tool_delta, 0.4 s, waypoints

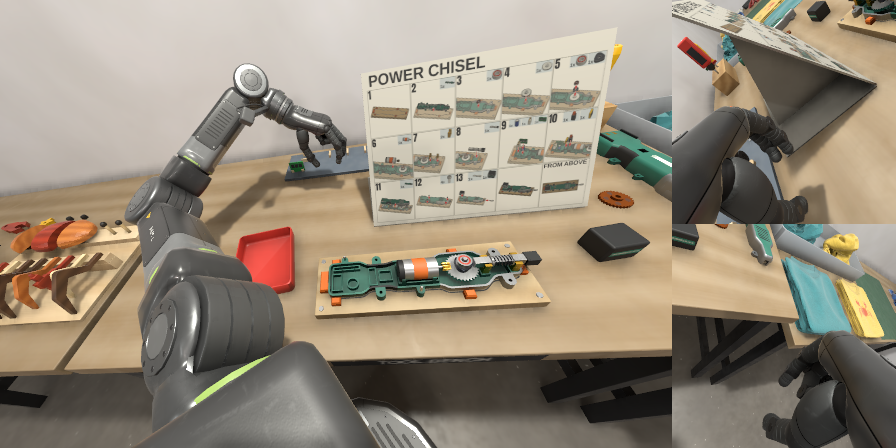R 438 226 -105, 7 100 -6, 67 0 74, 18, tips 15 24 124, 15 70 125, 6 43 74, -10 41 66, -22 39 59. L -69 290 516, 17 98 -3, -98 17 13, 44, tips 15 -18 124, 23 -77 125, 6 -76 125, -10 -40 66, -21 -39 59. Base. Head 54 39. Camera 381, -11 71 70, 99 16 0

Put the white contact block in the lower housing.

R500501500500500500499t499500500i500500500m500501500r500500499l500500499 L374417512500494468499t500500500r500500500l500500500 B500500500
